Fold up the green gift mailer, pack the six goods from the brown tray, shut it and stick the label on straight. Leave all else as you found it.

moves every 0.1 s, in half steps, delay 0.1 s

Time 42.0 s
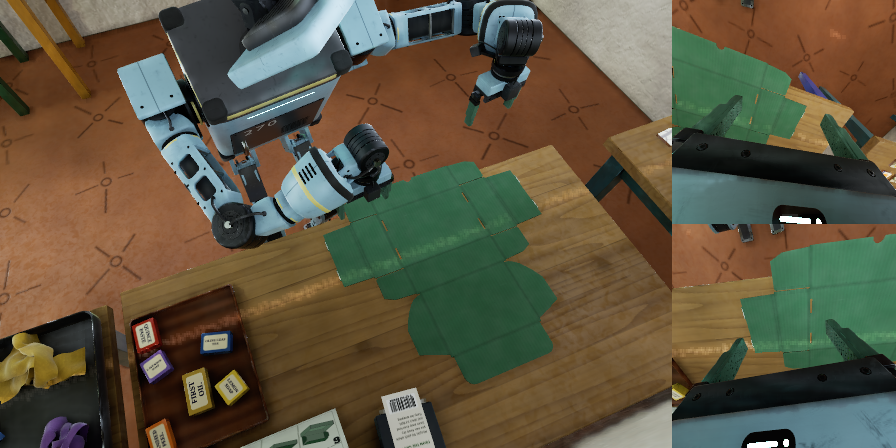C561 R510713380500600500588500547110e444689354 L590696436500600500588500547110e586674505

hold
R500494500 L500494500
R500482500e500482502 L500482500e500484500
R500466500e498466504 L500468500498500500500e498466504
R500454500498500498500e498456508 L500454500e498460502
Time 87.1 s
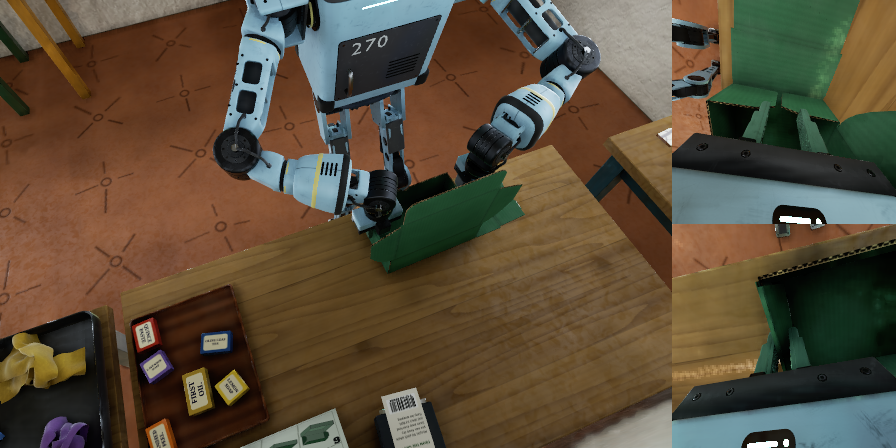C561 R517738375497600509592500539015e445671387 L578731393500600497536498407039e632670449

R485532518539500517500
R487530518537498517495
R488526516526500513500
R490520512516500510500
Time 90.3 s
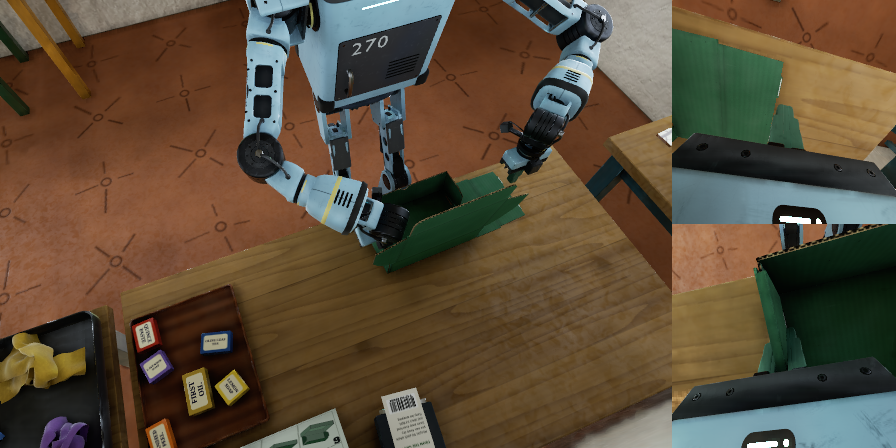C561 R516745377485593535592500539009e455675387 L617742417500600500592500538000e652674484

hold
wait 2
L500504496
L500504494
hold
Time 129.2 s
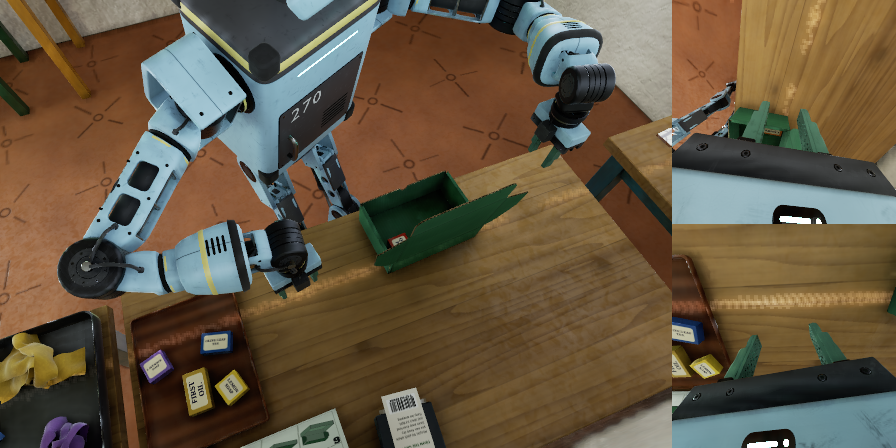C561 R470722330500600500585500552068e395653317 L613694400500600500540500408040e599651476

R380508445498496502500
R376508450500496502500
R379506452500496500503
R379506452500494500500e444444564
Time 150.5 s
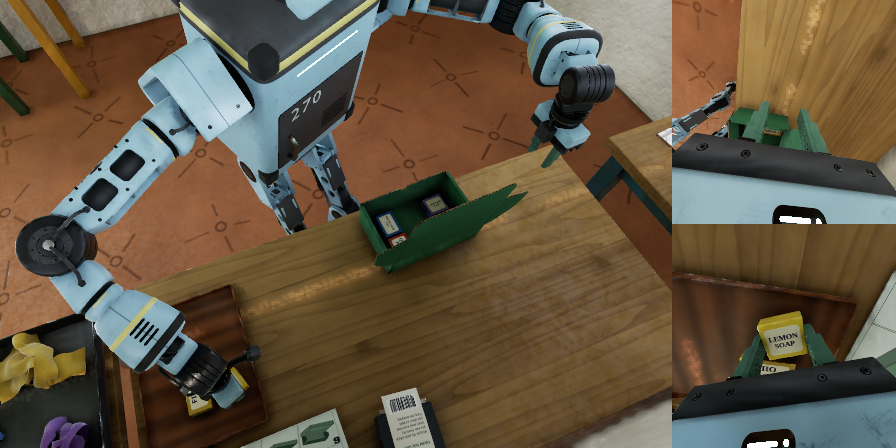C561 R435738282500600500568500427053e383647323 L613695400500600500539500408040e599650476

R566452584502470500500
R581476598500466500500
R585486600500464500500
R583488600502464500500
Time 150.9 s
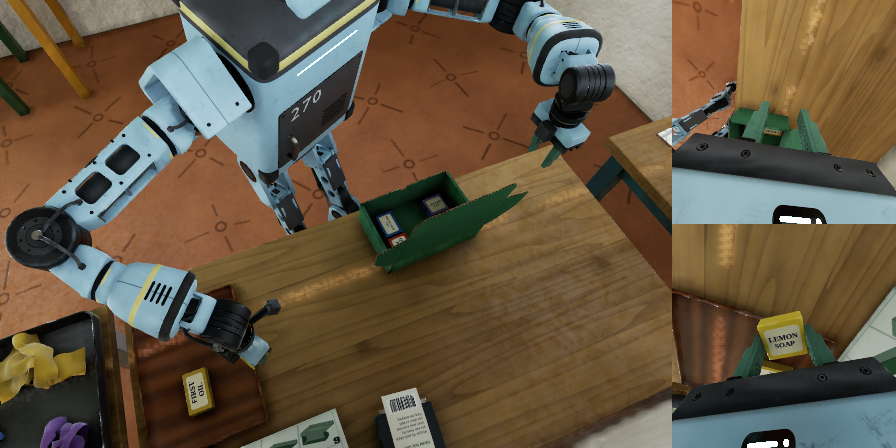C561 R450728300500600499582500443053e381644324 L613695400500600500540500408040e599650476

R581488600502464500500e545536475
R579488600500464500500
R581486600500464500500
R583488602500466500500
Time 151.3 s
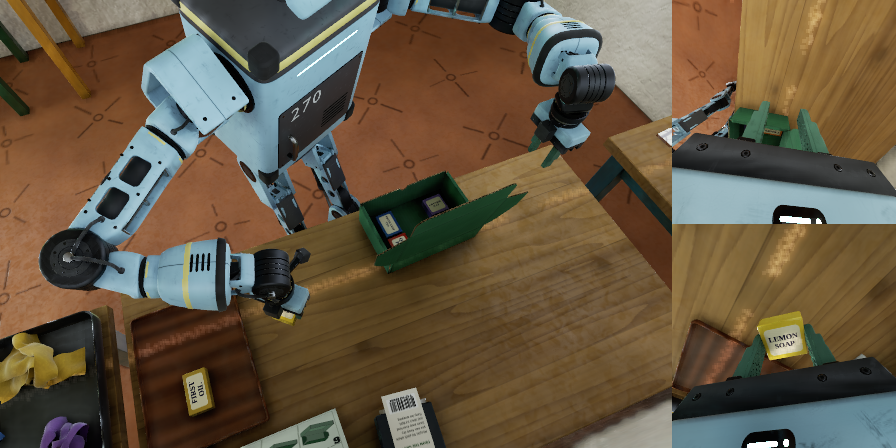C561 R468725322500600500595500468053e391652319 L613695400500600500539500408040e599650476

R585488604500464500500
R583490606502464500500e615558481
R581490602502464500500e626552488
R585490598500468500500e636550500
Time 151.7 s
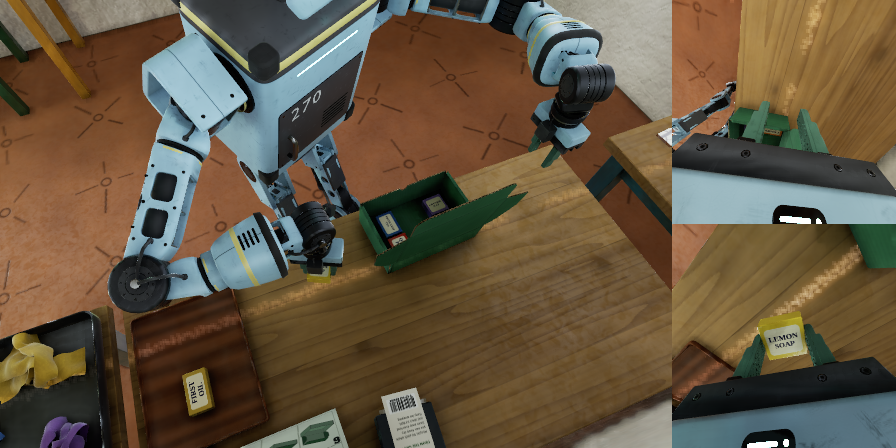C561 R486723345500600500600500495053e412665314 L613695400500600500540500408040e599650476

R591492593500472500500e642544514
R599496587500474500500e643534526
R602500581502478500500e637526538
R602500579502480498500e629518546
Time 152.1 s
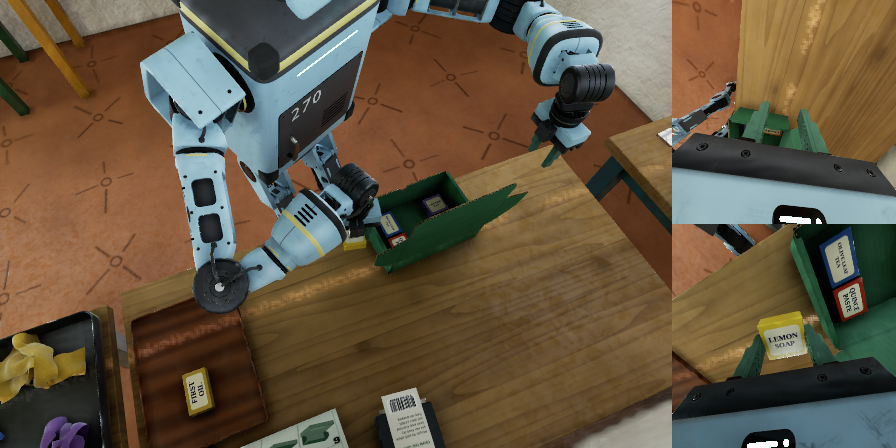C561 R507721365499600500599501516053e443675316 L613694400500600500539500408040e599650476

R602498577500480498500
R604498577500482498500
R604504575500482498500
R596524571500482498500
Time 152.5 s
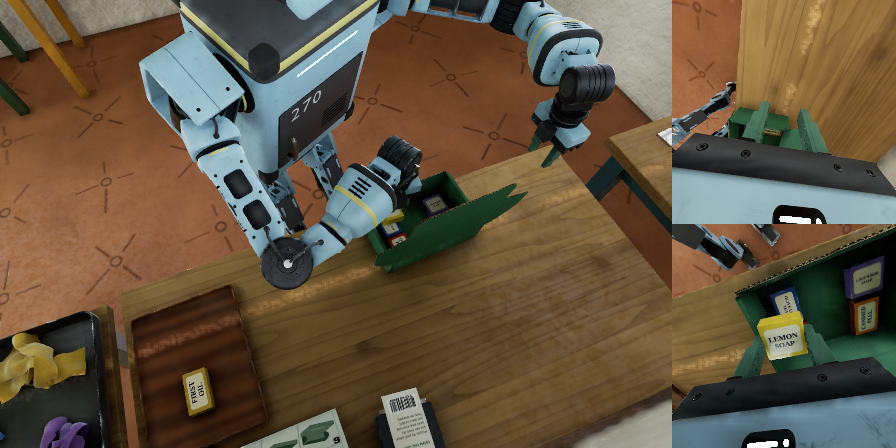C561 R530721382499600500595501530053e471678328 L613694400500600500539500408040e599650476

R582548560502484498500
R549586537e529524547
R516610512500498498500e497536528
R500588498e486532514
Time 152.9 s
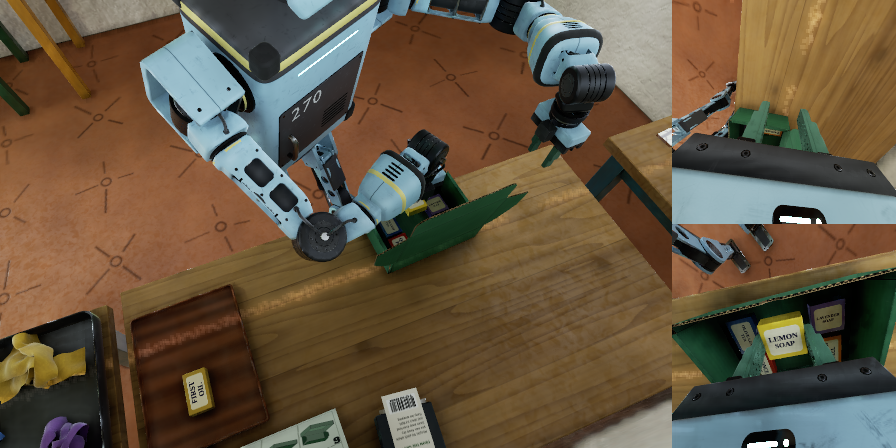C561 R544735393499600500592501539053e486680343 L613695400500600500540500408040e599650476

R496548496
R498524498
R500512498
hold
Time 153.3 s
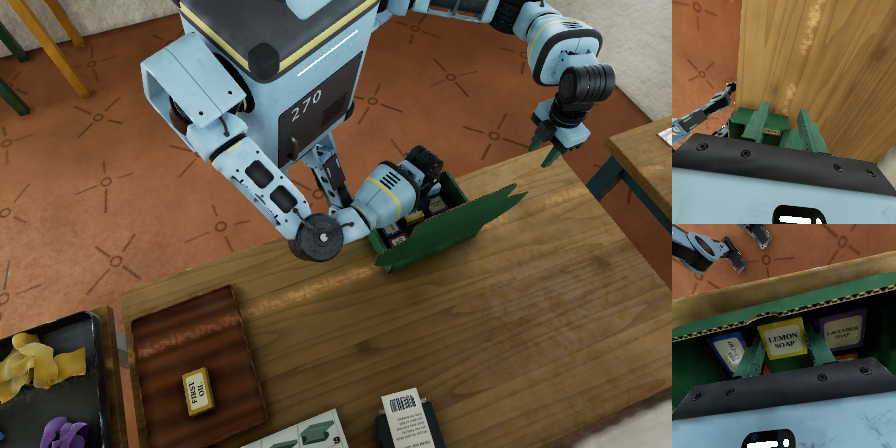C561 R544745393500600500592500539053e484685345 L613694400500600500539500408040e599650476

hold
R498500500
hold
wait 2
R500500500500500500514
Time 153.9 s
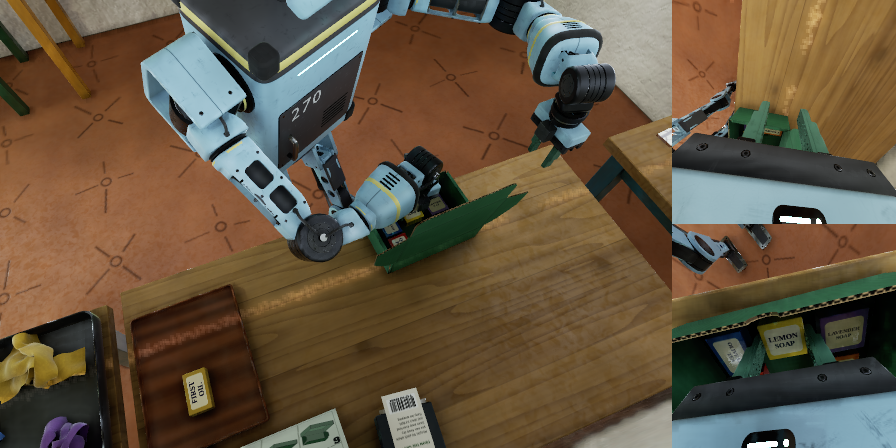C561 R544746393500600500592500539053e483685345 L613694400500600500539500408040e599650476

R500500500500500500511
hold
hold
R500470500
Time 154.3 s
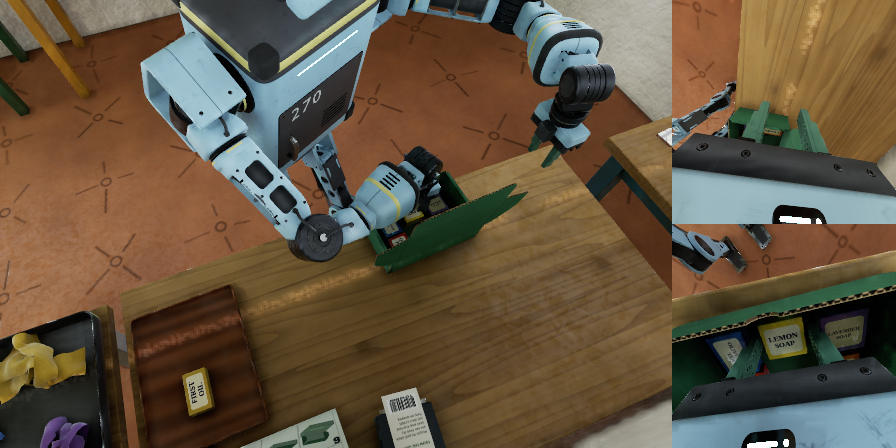C561 R544746393500600500592500539064e483685345 L613694400500600500539500408040e599650476

R500418498
R492388490
R473388481e499454460
R447416462500500502505e472464447
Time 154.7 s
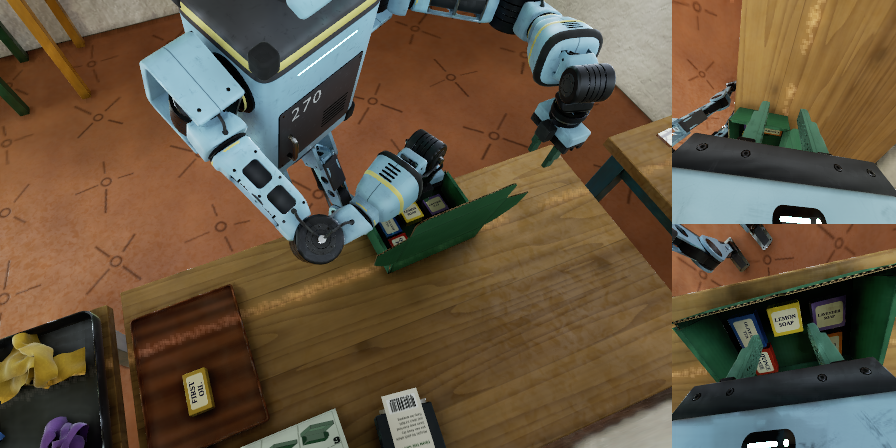C561 R542728391501600500592500539064e485680342 L613694400500600500539500408040e599650476

R418460438e434486434
R400492427500502502500e404500427
R394502425e390500431
R396500425e382492437
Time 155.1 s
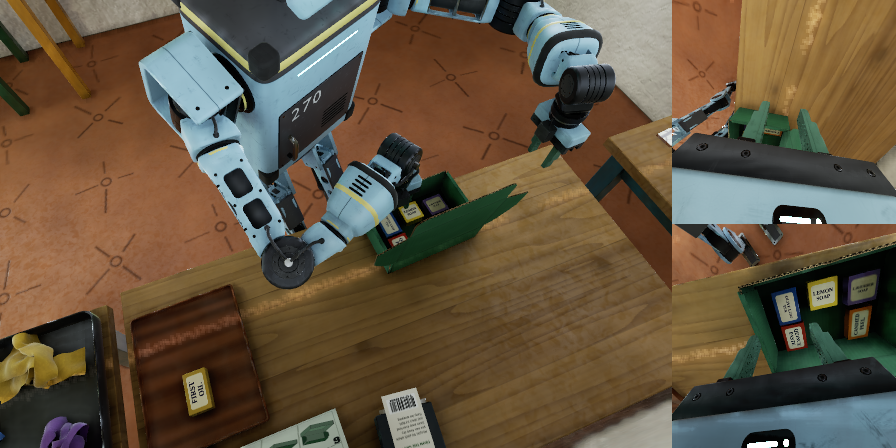C561 R524720378500600500592500538069e472676328 L613695400500600500539500408040e599651476

R394500425e374484446
R392504423500502502500e365480454
R398502421e361470464
R405504415500500502505e361460476
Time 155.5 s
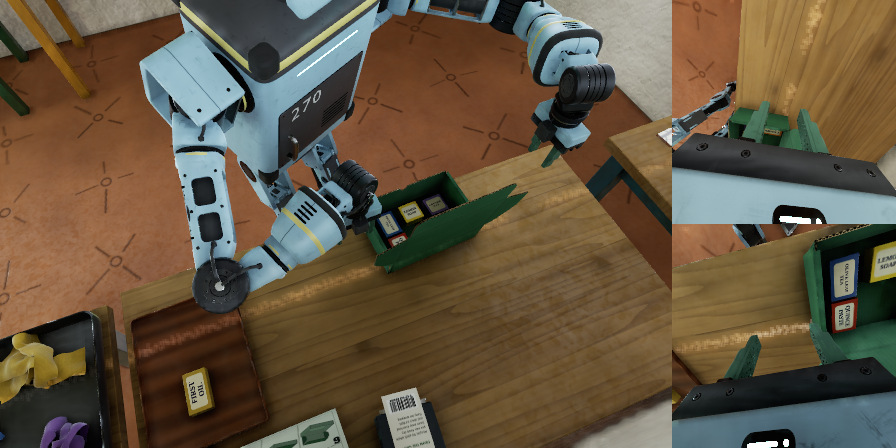C561 R501720361500600500593500538069e444673316 L613695400500600500540500408040e599650476

R417506404500500502500
R425508398
R423510396500502500500
R415508404
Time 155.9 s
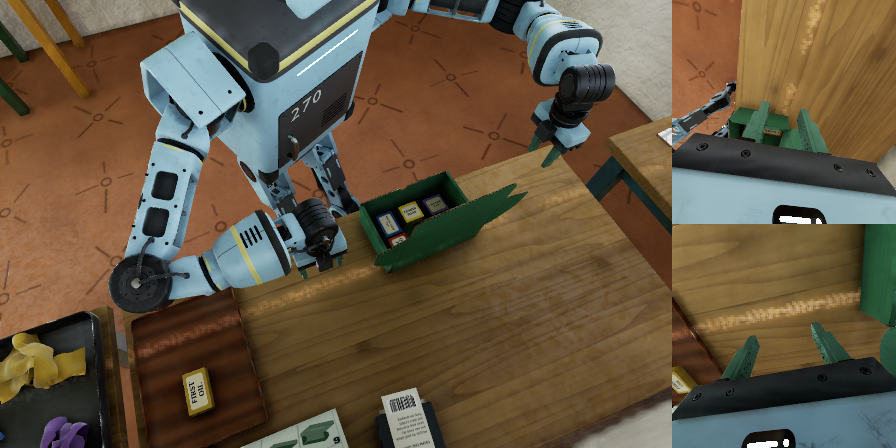C561 R483721340500600500593500538074e414663313 L613695400500600500539500408040e599650476

R407506411
R404508417500502502500
R402508417
R403508415500502500504
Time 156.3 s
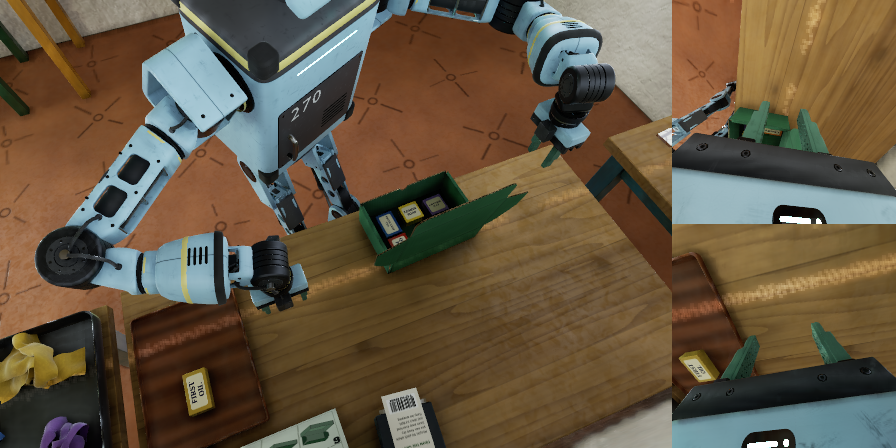C561 R462723321499600500593500536074e390650319 L613694400500600500539500408040e599650476

R402508417
R402508419
R402508419
R404506419
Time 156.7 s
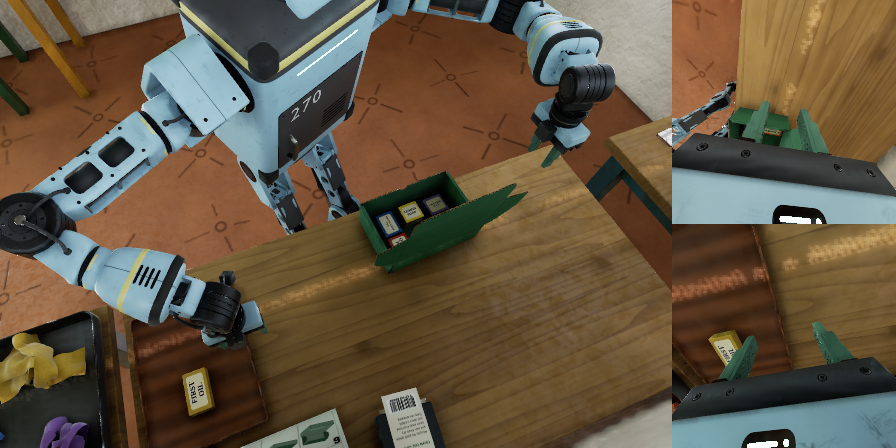C561 R441725302500600500593500536078e377639328 L613694400500600500539500408040e599650476

R402506417e477484523
R408520423
R422542432500502500500
R445546454500502502500
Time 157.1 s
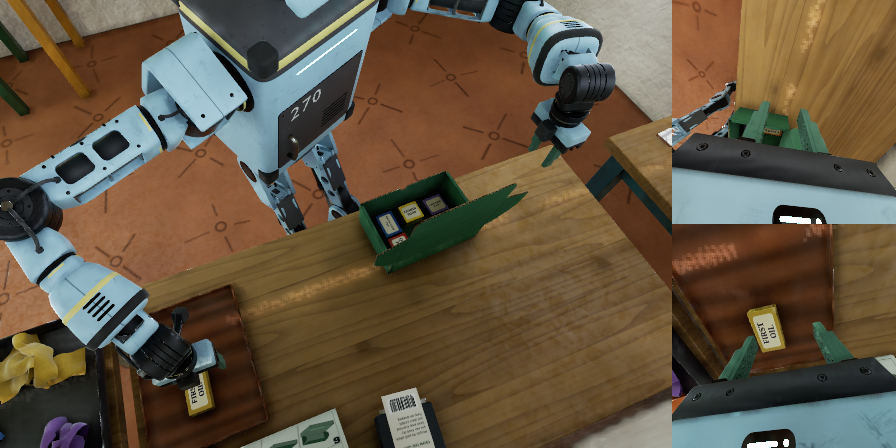C561 R420728285500600500594500535078e372635332 L613694400500600500539500408040e599650476

R473524479
R496504496
hold
hold
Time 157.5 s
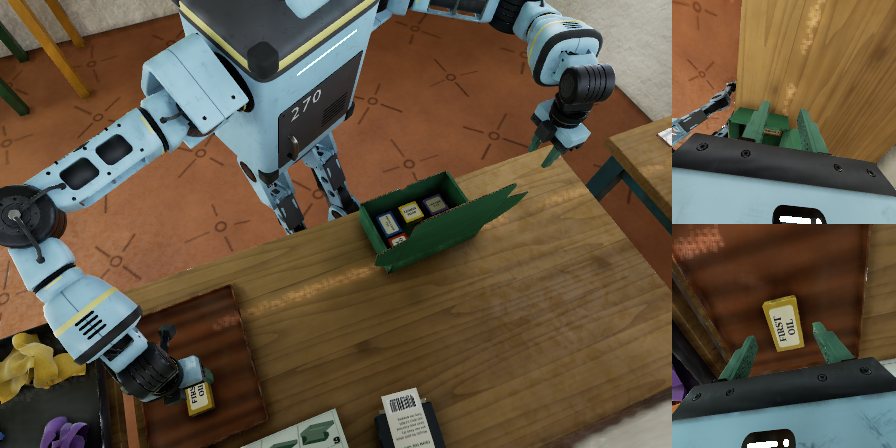C561 R415733280499600500594501535078e374636331 L613694400500600500539500408040e599650476

hold
R504526494500500498496
R506552490498500498483
R502560494
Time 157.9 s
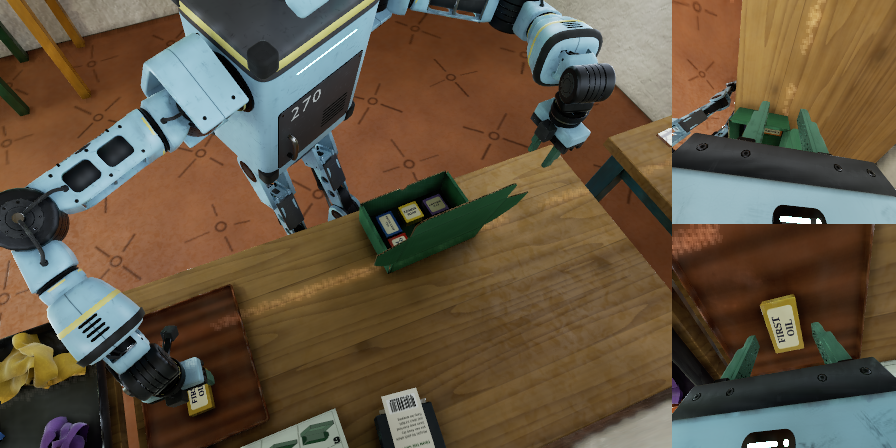C561 R415736280500600500594500535067e374637330 L613694400500600500540500408040e599650476

R498550498
R498528500
hold
hold
